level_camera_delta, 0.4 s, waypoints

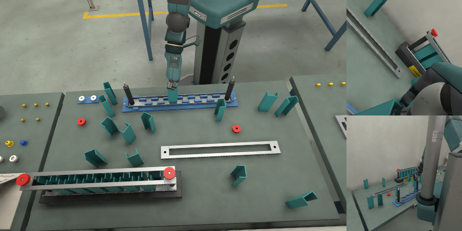R -32 624 495, -19 98 1, -6 0 -100, 0, tips 15 41 125, 16 53 126, 6 45 64. Base. Camera 773, -4 86 50, 100 4 0

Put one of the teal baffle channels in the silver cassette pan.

R499511499500501500500t501508497i501492497m500500500 B500500500
